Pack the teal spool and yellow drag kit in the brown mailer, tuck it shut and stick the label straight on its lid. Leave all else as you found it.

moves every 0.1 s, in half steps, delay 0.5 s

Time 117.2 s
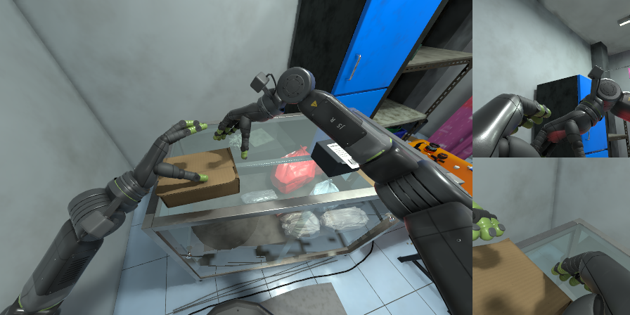C544 R493574340463586466432500574096t515487623i521606624m504606626r487607622l473601604e582565292 L479561316588530538500579438096t515511623i521394624m504394625r487393622l473399604e391614243 E508532

R498544498 L502522496t502499500
R502536496 L502518496t501498500
R504524494 L502516498t500499500
R506518492 L502512498t500498501
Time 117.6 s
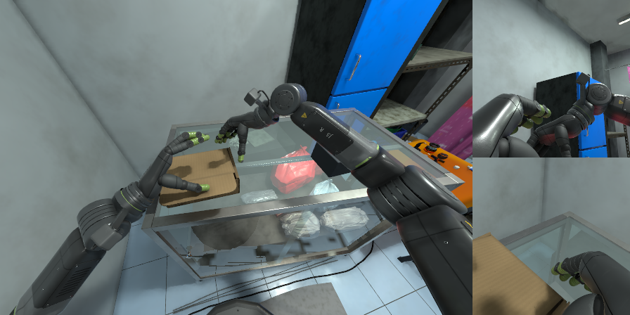C544 R492583345461587469437500578096t515487623i521606624m504606626r487607622l473601604e581568291 L480567314588530538500579438096t514512622i521394624m504394625r487393622l473399604e391615236 E508532

hold
Lt499500500
R500498498
Lt498501499
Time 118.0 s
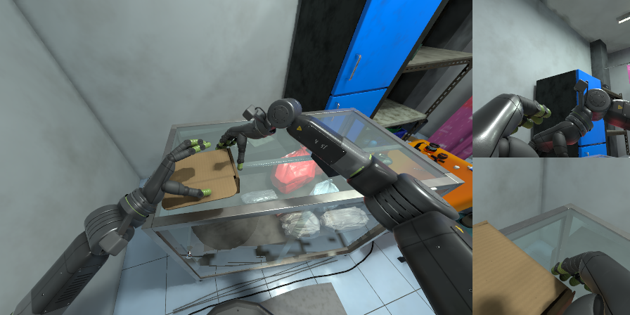C544 R491591345461587469438500578096t515487623i521606624m504606626r487607622l473601604e581573290 L480572314588530538500579438096t516509623i521394624m504394625r487393622l472398604e390614233 E508532

hold
hold
Lt498501500
hold
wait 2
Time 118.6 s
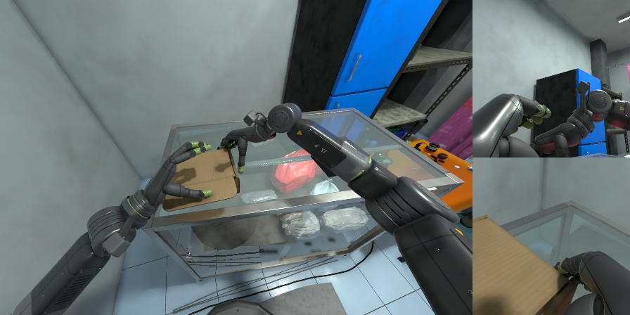C544 R492593345461587469438500578096t515487623i521606624m504606626r487607622l473601604e582575290 L480573314588530538500579438096t516507623i521394624m504394625r487393622l472398604e389614232 E508532

hold
Ri499499500
hold
hold
Ri500501500
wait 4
Ri501499500
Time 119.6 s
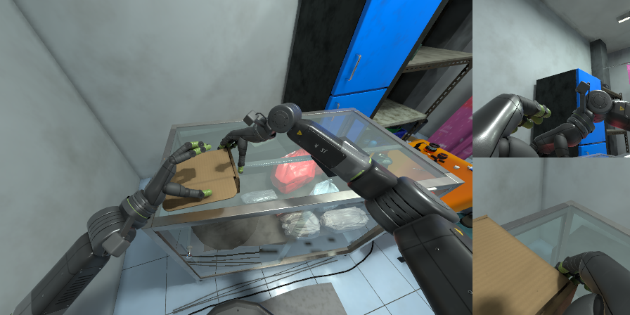C544 R492593345461587469438500578096t515487623i520605624m504606626r487607622l473601604e582575290 L480573314588530538500579438096t516506623i521394624m504394625r487393622l472398603e389614232 E508532

hold
hold
hold
hold
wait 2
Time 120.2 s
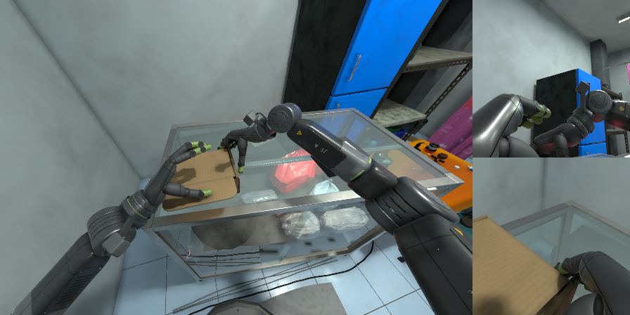C544 R492593345461587469438500578096t515487623i521605624m504606626r487607622l473601604e582575290 L480573314588530538500579438096t516506623i521394624m504394625r487393622l472397603e389614232 E508532

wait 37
Lt498501499
hold
Lt498501500
hold
hold
hold
hold
Lt500501499
hold
hold
L502502498
L502506498500502500500t500501500
L502510498
L502510498
L502508498
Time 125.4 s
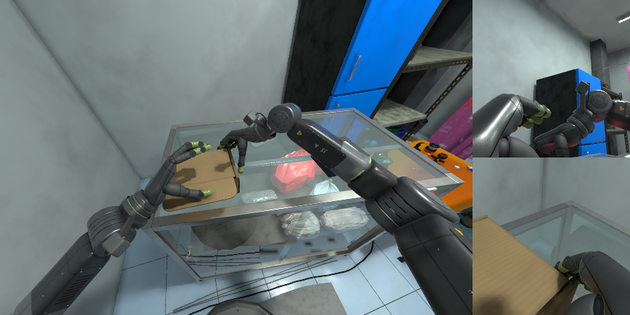C544 R492593345461587469438500578096t515487623i521605624m504606626r487607622l473601604e582575290 L480573314588530538500579438096t515507623i521394624m504394625r487393622l472397603e389614232 E508532

L504508498
L504508498
L502508500
hold
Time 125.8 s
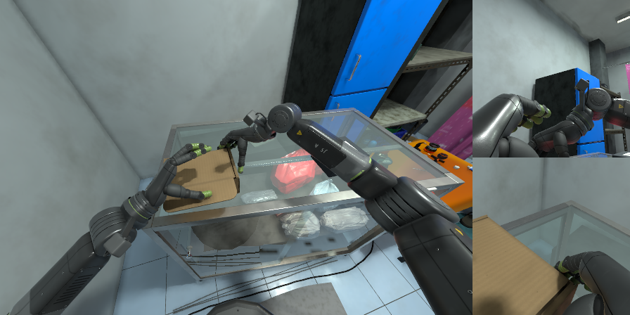C544 R492593345461587469438500578096t515487623i521605624m504606626r487607622l473601604e582575290 L480575314588530537499578438096t516506623i521394624m504394625r487393622l472397603e388612232 E508532

hold
hold
hold
L504500498t497503499
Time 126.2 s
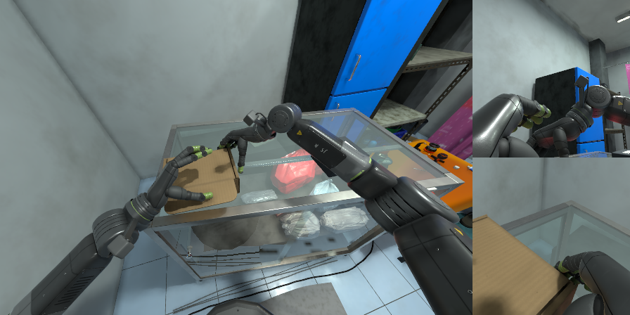C544 R492593345461587469438500578096t515487623i521605624m504606626r487607622l473601604e582575290 L480577314588530537499578438096t517505623i521394624m504394625r487393622l472397603e387612231 E508532

hold
Lt496503499
Lt496503500
hold
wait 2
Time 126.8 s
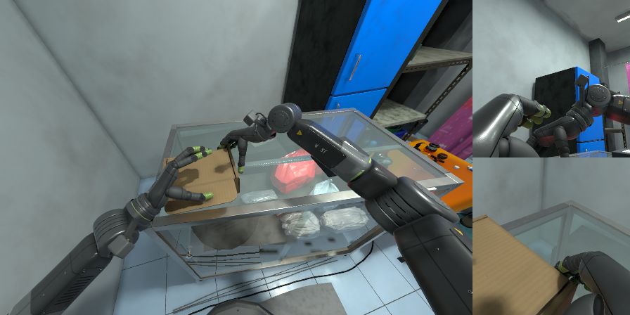C544 R492593345461587469438500578096t515487623i521605624m504606626r487607622l473601604e582575290 L480577314588530537499578438096t517505623i521394624m504394625r487393622l472397603e387612231 E508532

Lt496503499
hold
Lt496503499
hold
Lt496503499
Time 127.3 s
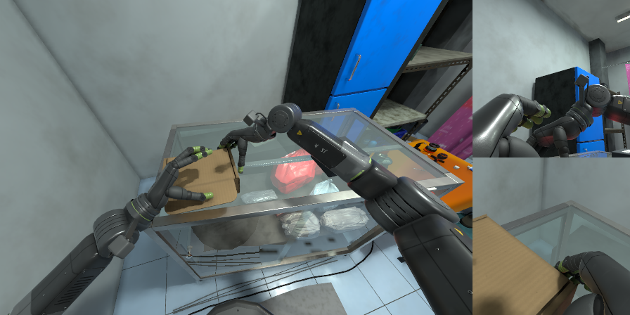C544 R492593345461587469438500578096t515487623i521605624m504606626r487607622l473601604e582575290 L480577314588530537499578438096t517505624i521394624m504394625r487393622l472397603e387612231 E508532

hold
hold
hold
hold
hold
hold
hold
hold
hold
Lt495503499
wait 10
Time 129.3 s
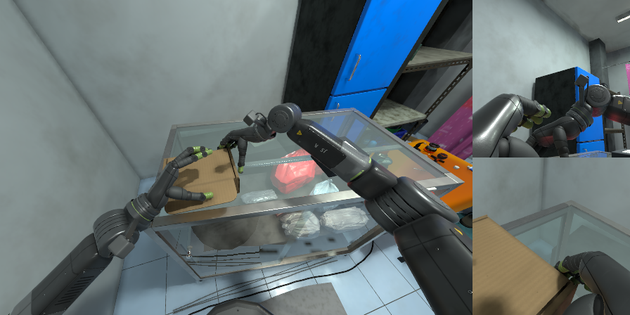C544 R492593345461587469438500578096t515487623i521605624m504606626r487607622l473601604e582575290 L480577314588530537499578438096t516504624i521394624m504394625r487393622l472397603e387612231 E508532

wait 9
L504504500506502508500
L508506500511504515500
L508506500513506519500
L508506498513506519500
L510508498513504519500
L510508500513504519500
L510510500513504519500t492505498
L510508502513506519500
L510508500513506517500
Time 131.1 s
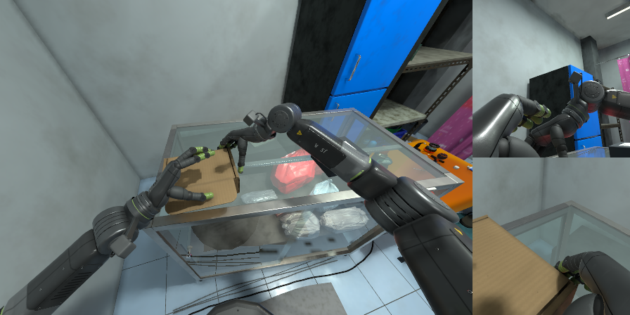C544 R492593345461587469438500578096t515487623i521605624m504606626r487607622l473601604e582575290 L481578314587535536492581441095t517503624i521394624m504394625r487393622l472397603e383607234 E508532

L508508502513504517500
Ri499499500 L506508504509502512500t491505499
L504508506
L502506508502500502500
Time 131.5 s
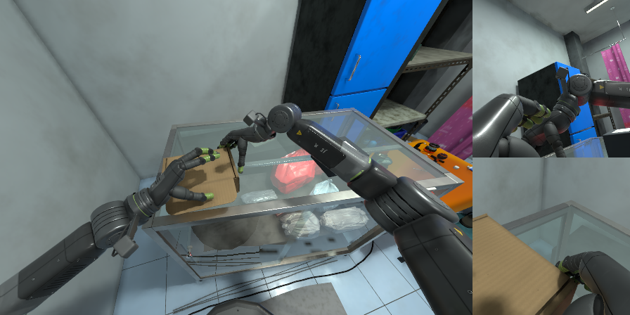C544 R492593345461587469438500578096t515487623i521606624m504606626r487607622l473601604e582575290 L483579314582544536478583448092t518501624i521394624m504394625r487393622l472397603e378599240 E508532

Ri500498501 L500506508t492505498
Ri501496502 L500504508
Ri501494502 L498504508
Ri501493502 Lt492504499
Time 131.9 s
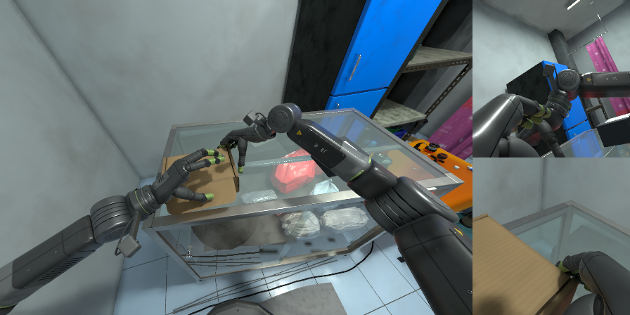C544 R492593345461587469438500578096t515487623i521606624m504606626r487607622l473601604e582575290 L484580314579550536469583453093t518502624i521394624m504394625r487393622l472397603e376595243 E508532

Ri501493502
Ri501493502
Ri501491503
Ri501490503
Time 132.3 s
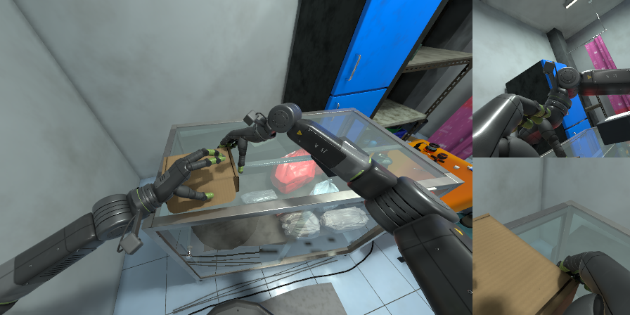C544 R492593345461587469438500579096t515487623i520607623m504606626r487607622l473601604e582575290 L484581315579550536468582453094t517503624i521394624m504394625r487393622l472397603e376594244 E508532

Ri501489503
hold
Ri501489502
Lt492503498
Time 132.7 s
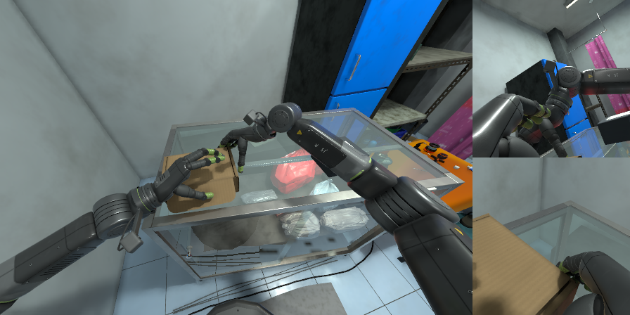C544 R492593345461587469438500579096t515487623i520605624m504606626r487607622l473601604e582575290 L483581316579550536468582453095t518503624i521394624m504394625r487393622l472397603e375594244 E508532

Ri501490502
Ri501489503
hold
Ri502491502
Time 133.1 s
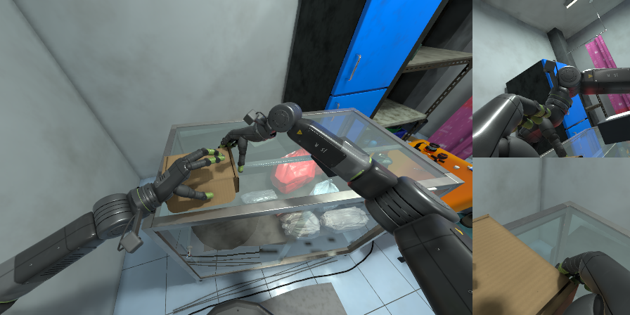C544 R492593345461587469438500579096t515487623i520602625m504606626r487607622l473602604e582574290 L483581315579550536468582453095t518504624i521394624m504394625r487393622l472397603e375594244 E508532

hold
Ri502493501
hold
hold
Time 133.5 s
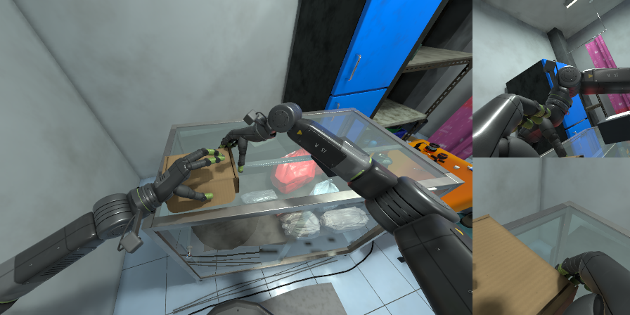C544 R492593345461587469439500579096t515487623i520600626m504606626r487607622l473602604e582574290 L483581315579550536468582453096t518505623i521394624m504394625r487393622l472397603e375594244 E508532

Ri501492502
Ri501491502
Ri501491502
Ri501492501
hold
Ri501492502
hold
Ri501492502
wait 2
Ri501493501
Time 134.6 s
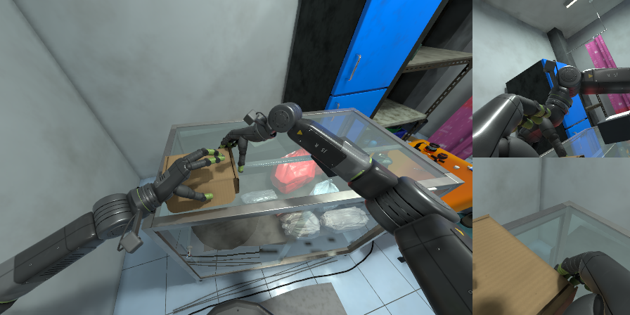C544 R492593345461587470439500579096t515487623i521599626m504606626r487607622l473602603e582574290 L483581315579551536468582453096t519505623i521394624m504394625r487393622l472397603e375593244 E508532

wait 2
Ri501492502
Ri501491502
hold
Ri501492502
hold
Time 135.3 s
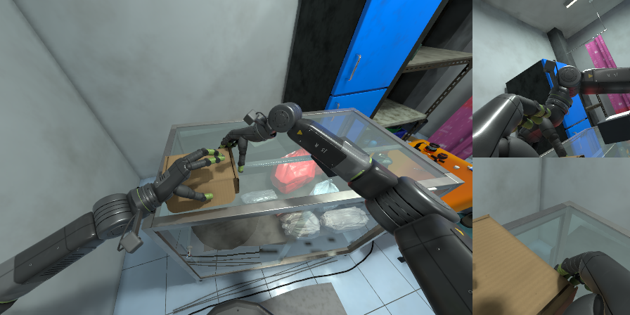C544 R492593345461587470439500579096t515487623i521599626m504606626r487607622l473602603e582574290 L483581315579551536468582453096t518505623i521394624m504394625r487393622l472397603e375593244 E508532

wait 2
Rl499502499
Ri500493501
hold
Ri501494501
hold
Ri501493502
Ri501492502
Ri501492502
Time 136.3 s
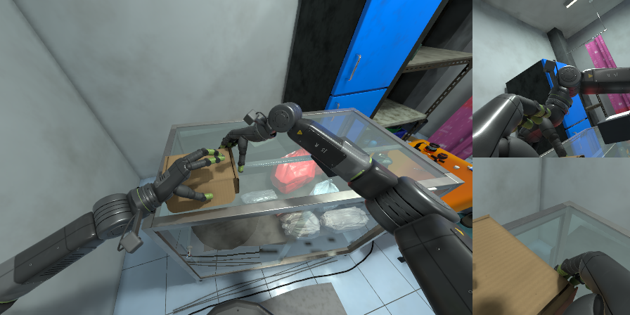C544 R492593345461587469439500579096t515487623i521599626m504606626r487607622l472604603e582574290 L483581315579551536468582453096t518505623i521394624m504394625r487393622l472397603e375594244 E508532

hold
Ri501493501
hold
hold
Ri501492502
Ri501491502
hold
Ri502492502
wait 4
Ri501493501
Lt491501499
L502500502
L502498506504500500500
Ri501492502 L500496508t491501500
L500496508
L500496506504500502500
L500494506
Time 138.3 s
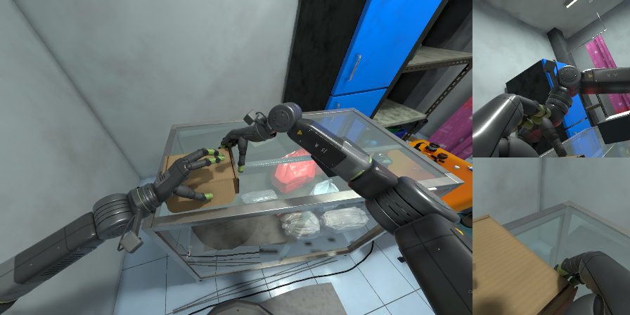C544 R492593345461587469439500579096t515487623i521599626m504606626r487607622l472604602e582574290 L483581315579551536468582453096t518506623i521394624m504394625r487393622l472397603e375594244 E508532

L500492508
L500492508
L500490508t489498499
L500490508
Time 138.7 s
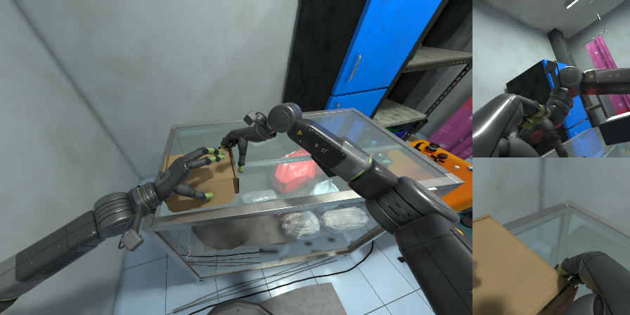C544 R492593345461587469439500579096t515487623i521600626m504606626r487607622l472604602e582574290 L483581316579550536469583453096t518508623i521394624m504394625r487393622l472397603e375593245 E508532

L500488508
L500486508
L500484506
L500484506t491498500
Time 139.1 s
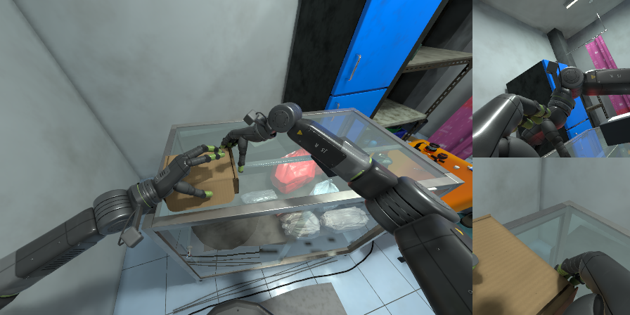C544 R492593345461587469439500579096t515487623i521599626m504606626r487607622l472604602e582574290 L483580317579550536468583453096t519509623i521394624m504394625r487393622l472397603e375592246 E508532

Ri501493501 L500484506t492498500
L500484508
L500486506
Ri501496501
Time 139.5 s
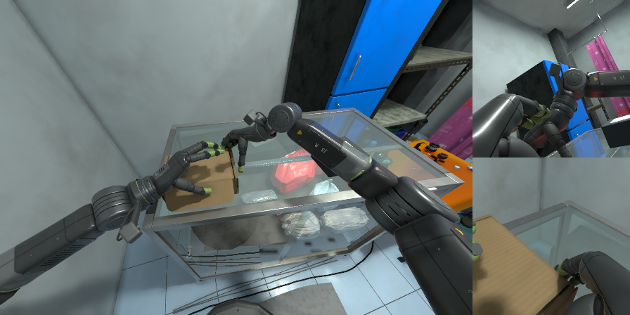C544 R492593345461587469439500579096t515487623i521599626m504606626r487607622l472604602e582574290 L483578318579550536468583453096t517509622i521394624m504394625r487393622l472397603e375591247 E508532

Lt497501499
Lt499500500
Ri501496501
Ri501497501 Lt501500500
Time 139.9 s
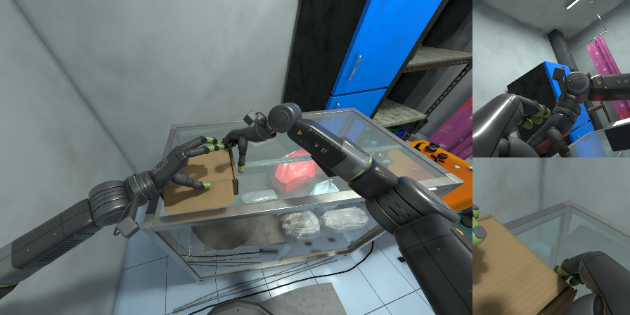C544 R492593345461587469439500579096t515487623i521596626m504606626r487607622l472604602e582574290 L483575320578550536468583454096t514507623i521394624m504394625r487393622l472397603e375590249 E508532

Ri501498500
Ri500499500 L504498498t501500500
Ri500501499 Lt501500500
Lt501500500
Ri500501500 Lt501500500
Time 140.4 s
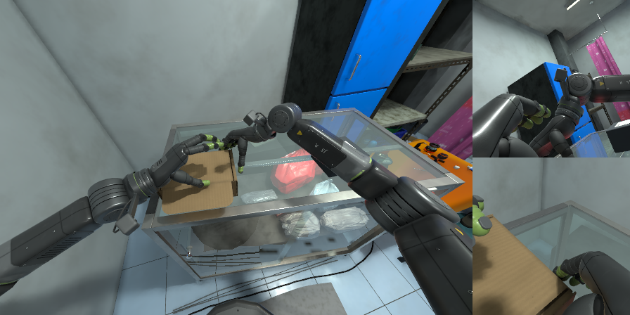C544 R492593345461587469438500579096t515487623i521595627m504606626r487607622l472604602e582575290 L482574320578550536468583454096t512508623i521394624m504394625r487393622l472397603e375589249 E508532

Lt501500500
Ri500504500 Lt502501500
Ri500508498
Ri500508498
hold
